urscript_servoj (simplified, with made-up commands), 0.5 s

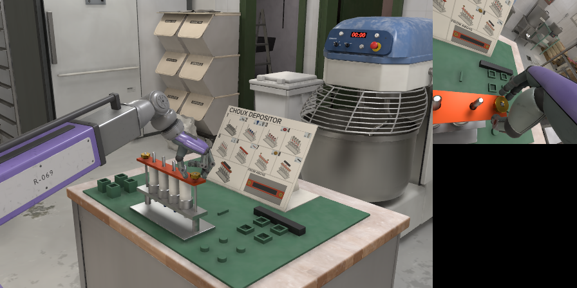R joints -16 99 112 -27 -74 50, 715 119 1099, -1 2 -100, 85 -53 -1, 37, tips 16 22 122, 24 73 123, 6 73 123, -9 31 79, -18 32 70. Torso joints 712. Base. Camera -36 -784 1550, 65 70 -30, 74 -68 0
servoj([-0.2780, 1.7228, 0.112, -0.4651, -1.2906, 0.8701])
rq_move(155)
set_thumb([0.016, 0.022, 0.122])
set_index([0.024, 0.073, 0.123])
set_middle([0.006, 0.073, 0.123])
set_ring([-0.009, 0.031, 0.079])
set_little([-0.018, 0.032, 0.070])
set_torso([0.712])
set_base([0.000, 0.000, 0.0000])

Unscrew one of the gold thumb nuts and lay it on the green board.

servoj([-0.3377, 1.6994, 0.219, -0.6287, -1.8988, 1.7960])
rq_move(183)
set_thumb([0.015, 0.028, 0.122])
set_index([0.024, 0.070, 0.123])
set_middle([0.006, 0.068, 0.123])
set_ring([-0.009, 0.031, 0.078])
set_base([0.000, 0.000, 0.0001])
